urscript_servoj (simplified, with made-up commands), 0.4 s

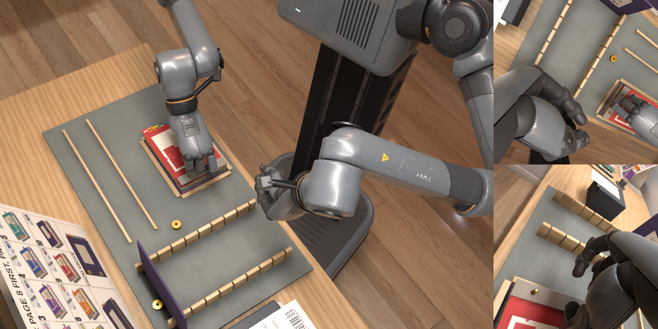R joints 4 54 -39 134 45 -58 -2, 397 -99 80, -2 0 -100, 50 87 -1, 18, tips 18 23 108, 26 70 110, 6 44 74, -13 40 67. L joints 30 57 -23 125 99 -91 111, 432 85 257, -50 -79 -36, -34 -20 92, 5, tips 17 -36 124, 24 -58 124, 6 -58 124, -14 -58 121. Torso joints 730. Camera 903 357 1091, -47 -31 -83, -63 77 6
right: servoj([0.0766, 0.9455, -0.6894, 2.3472, 0.7797, -1.0130, -0.0400])
right: rq_move(208)
right: set_thumb([0.018, 0.023, 0.108])
right: set_index([0.026, 0.070, 0.110])
right: set_middle([0.006, 0.044, 0.074])
right: set_ring([-0.013, 0.040, 0.067])
left: servoj([0.5197, 0.9992, -0.4072, 2.1738, 1.7264, -1.5951, 1.9405])
left: rq_move(241)
left: set_thumb([0.017, -0.036, 0.124])
left: set_index([0.024, -0.058, 0.124])
left: set_middle([0.006, -0.058, 0.124])
left: set_ring([-0.014, -0.058, 0.121])
set_torso([0.730])

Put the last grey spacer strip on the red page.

right: servoj([0.0803, 0.9499, -0.6834, 2.3552, 0.7882, -1.0202, -0.0351])
right: rq_move(207)
right: set_index([0.026, 0.070, 0.109])
right: set_middle([0.006, 0.044, 0.075])
right: set_ring([-0.013, 0.041, 0.066])
left: set_thumb([0.017, -0.036, 0.123])
left: set_index([0.024, -0.057, 0.124])
left: set_middle([0.006, -0.058, 0.125])
